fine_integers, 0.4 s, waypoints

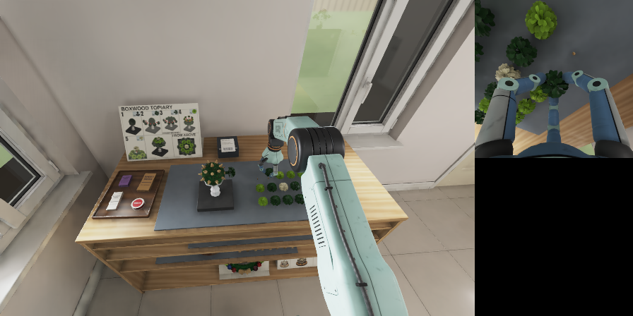R 611 -190 846, 0 2 -100, 100 -9 0, 32, tips 0 -23 146, 20 12 146, -22 13 146. Base. Head -20 42. Camera 52 182 1525, 70 -25 -67, -34 -94 0
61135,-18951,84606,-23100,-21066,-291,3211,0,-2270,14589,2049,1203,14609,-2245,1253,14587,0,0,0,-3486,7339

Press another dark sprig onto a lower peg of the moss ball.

59172,-16603,90071,-21739,-19823,-2807,1752,0,-182,13577,-729,-448,12869,602,-273,12951,-13,-11,0,-3464,7350
